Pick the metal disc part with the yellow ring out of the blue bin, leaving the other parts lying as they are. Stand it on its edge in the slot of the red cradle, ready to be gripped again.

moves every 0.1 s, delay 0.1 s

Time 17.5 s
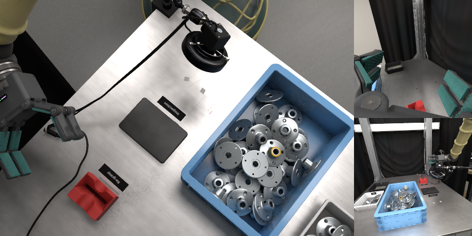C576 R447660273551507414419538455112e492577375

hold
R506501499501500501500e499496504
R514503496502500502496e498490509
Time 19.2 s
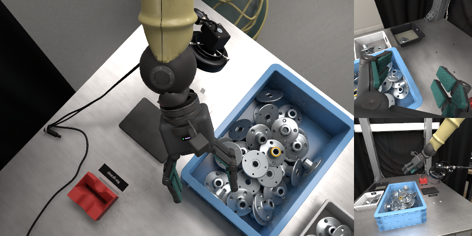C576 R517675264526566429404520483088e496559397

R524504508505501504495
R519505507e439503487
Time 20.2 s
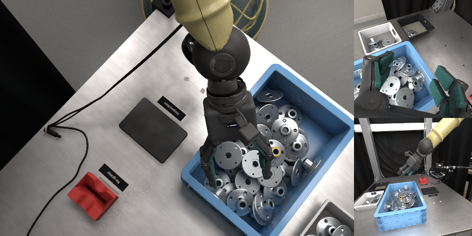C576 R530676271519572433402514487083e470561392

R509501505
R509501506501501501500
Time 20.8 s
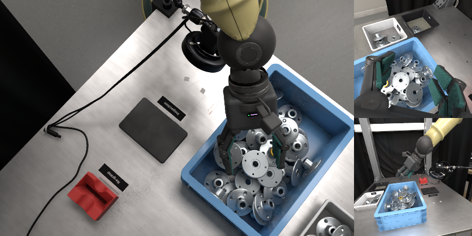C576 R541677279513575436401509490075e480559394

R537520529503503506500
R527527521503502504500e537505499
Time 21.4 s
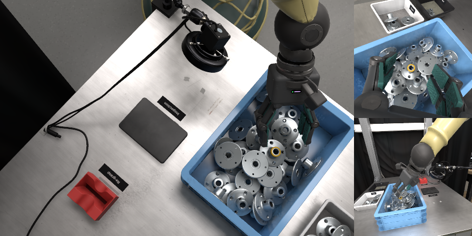C576 R556691291503579438400500494073e499562393

Re496502495
hold
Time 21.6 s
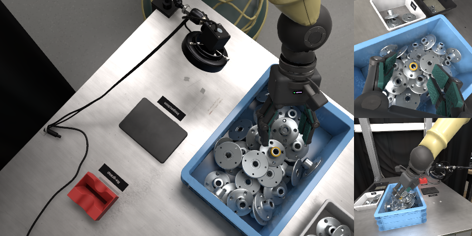C576 R556692291503579439400500494073e498563392

R501500501
R500501500500500500485
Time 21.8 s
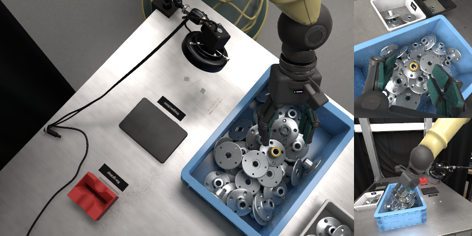C576 R556692291503579439400500494073e498563392

R500503496499500501500
R500507492497499503462e508507494
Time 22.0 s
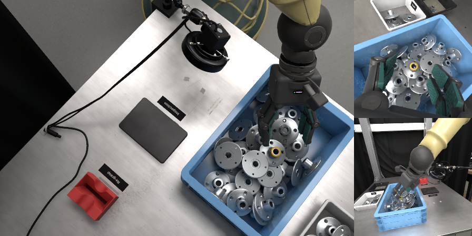C576 R556693290503578438400499494057e499563392

R500512487496499506500e507512487
R499515484495500508485e508516482
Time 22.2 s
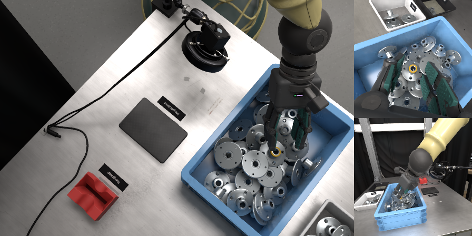C576 R556695288500577436400495493033e501566389

R499516487495500507500e501517480
R500517493e491516478
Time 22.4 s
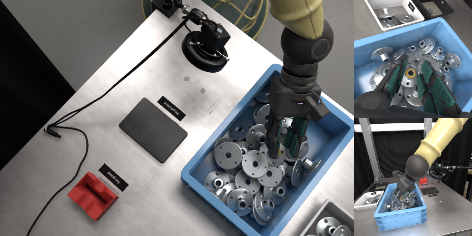C576 R556699285496574433401489494030e501569385

R499514497e490512483
R498511499499500500500e497507491
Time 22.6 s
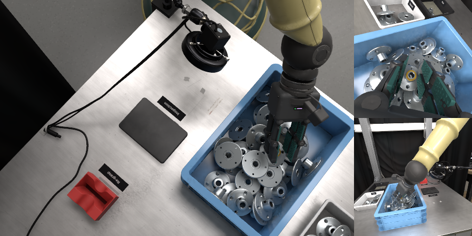C576 R556702284496574433401489494030e499572381

R499506501e501504497
hold
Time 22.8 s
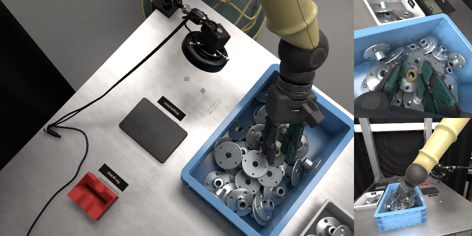C576 R555704284496573432401488494030e499573380

hold
R500500500
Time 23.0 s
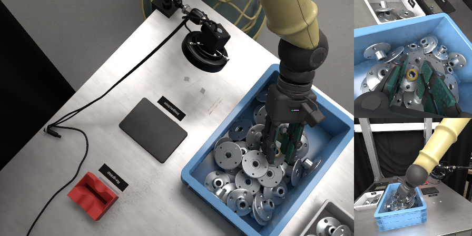C576 R555704284496573432401488494030e499573380

R501500500500500500487
hold
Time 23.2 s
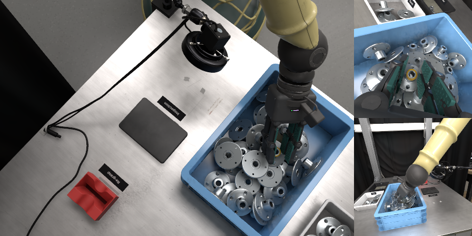C576 R555704284496573432401488494029e499573380

hold
hold
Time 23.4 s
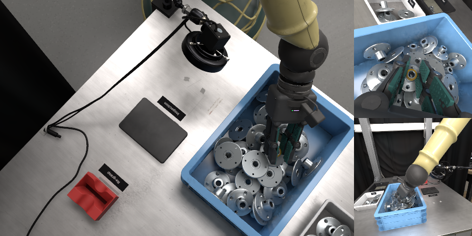C576 R555704284496573432401488494022e499573380

hold
R504499499
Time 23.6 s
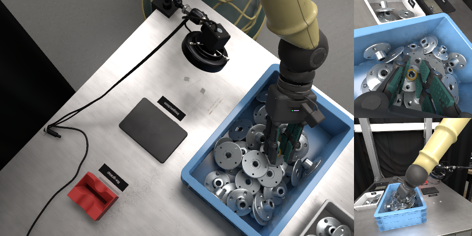C576 R555704284496573432401488494022e499573380

R508498497500500500490
R510493497
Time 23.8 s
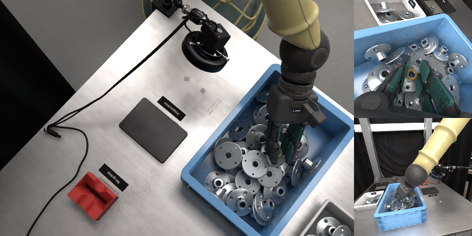C576 R557704283496573432401488494022e500574380

R508485497
R501478497500502498500
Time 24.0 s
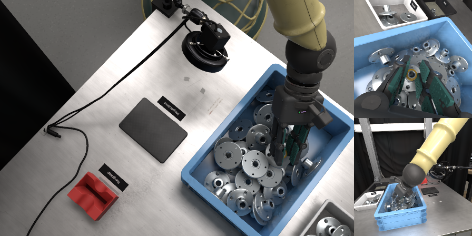C576 R559702283495573432401488494022e501574380

R495474497500504496500e485490507
R489474496499509492500e481490506
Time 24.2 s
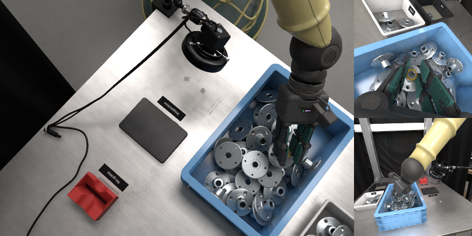C576 R558695282495573432400491497022e498571382

R483476493498516487500e480491506
R480478492498520484500e481492506
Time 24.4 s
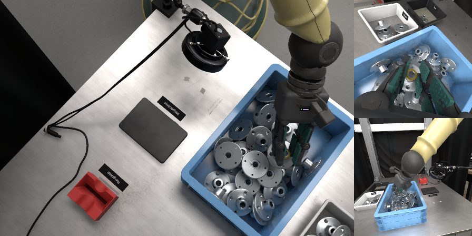C576 R555690280495573432400501509022e493569383

R478478491497522482500e481492506
R476478491497524480500
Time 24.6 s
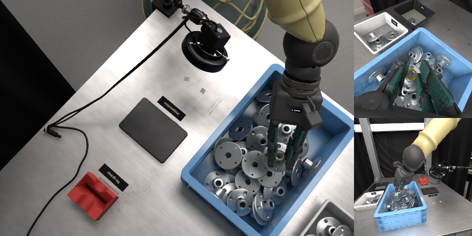C576 R550685278493573432404515525022e489567385

R475480491496526479500
R474484492496528478500
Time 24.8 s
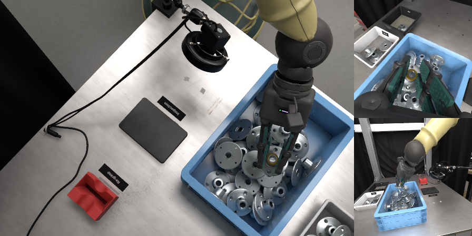C576 R544681276492572431415531543022e485565386

R473488492496529477500e486496505
R471490493495530476500e486497504
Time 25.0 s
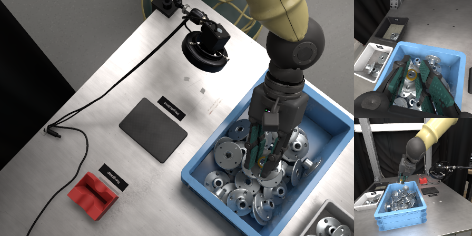C576 R540679275490572432428542555022e484564387

R470493493494530476500
R470496494494529477500
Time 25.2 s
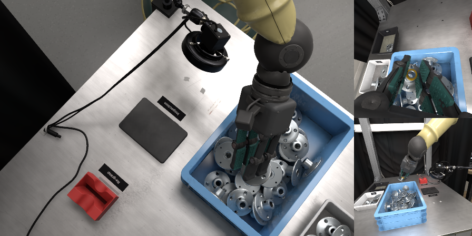C576 R531677272487572431458559569022e480563388

R470499495494530477500
R468500494494530477500e492499501
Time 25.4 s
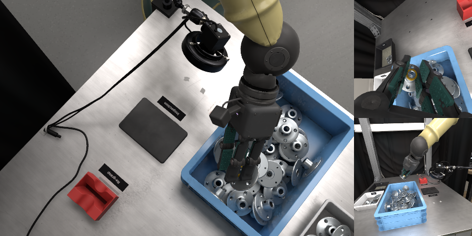C576 R525676271484571432486567573022e479562389

R469500494494530478500e490500500
R468500494493530478500e493500500
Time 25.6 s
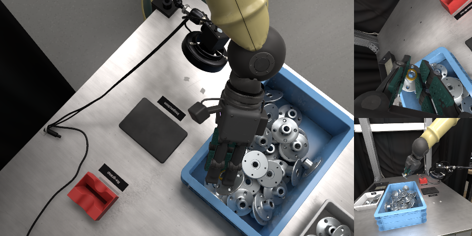C576 R517677269481572433514570570022e476563389

R468500495492530478500
R467500495492531479500
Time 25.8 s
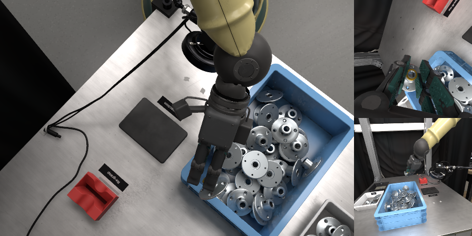C576 R512677268479571433535569563022e476562389

R467502495492531479500
R468504495491531480500e499502498
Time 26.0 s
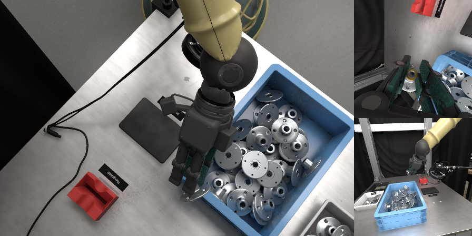C576 R503677267474572435565563543022e475562389

R467506496490531481500e500503497
R467510498489532481500e504503496
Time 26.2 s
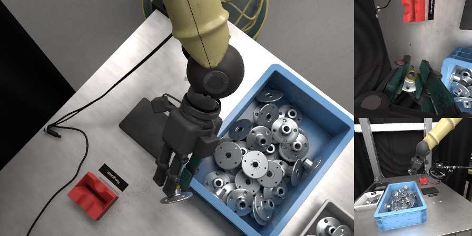C576 R497678266471571436578556527022e474563389

R467514500489532481500e506504494
R467519501488532482500e509506492
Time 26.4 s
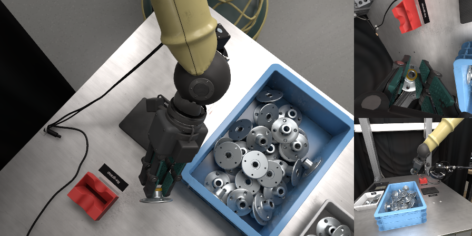C576 R488682265465571439591542496022e476564387

R467523503488531483500e510508490
R468525504488529485500e510509489
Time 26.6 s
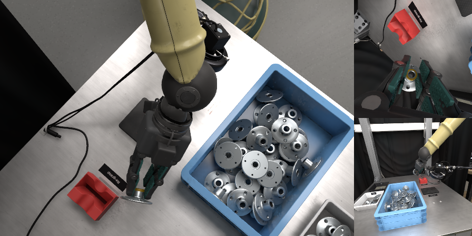C576 R482686266461571441592531477022e476565386

R469525504488526487500e509510488
R472523504490522490500e507510488
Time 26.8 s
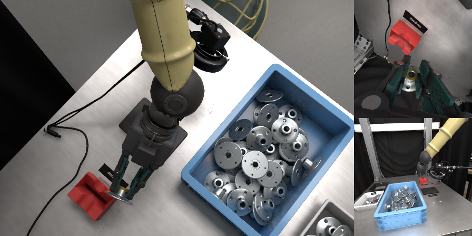C576 R473693266456570444586515451022e479568382

R476520503492517492500e505509490
R482515503494513494500e503508492
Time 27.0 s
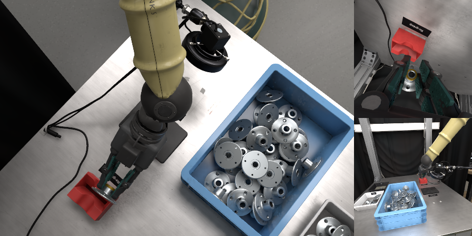C576 R468698267453570446579506439022e480570380

R488510503495509496500e502506495
R493505501e501503497
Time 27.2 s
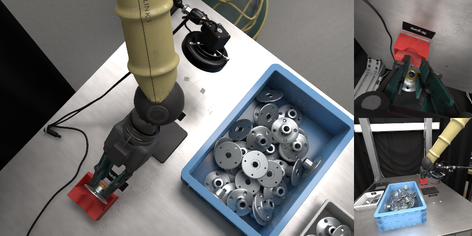C576 R465700267451570447574501433022e481571379

R498501501499501500500
hold
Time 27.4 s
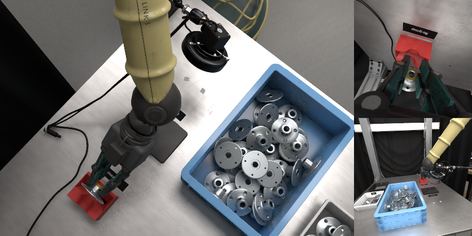C576 R464701267451569447574500432022e481571379

hold
R499504501500499500500
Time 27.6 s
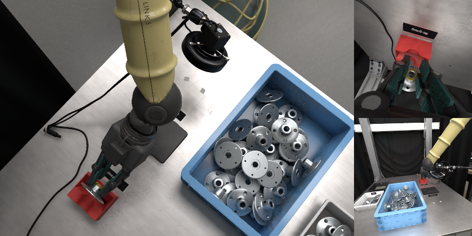C576 R464700267451569447574500432022e481571379

R497510502501498500500
R497513503501497500500
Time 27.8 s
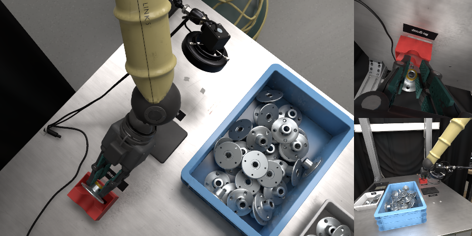C576 R464703268452570447575500433022e481572378

R497512503500497500500
R499511502
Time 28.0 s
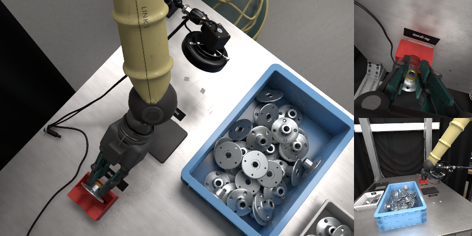C576 R463705268453570446576501435022e481573377

R500509501
R500507500
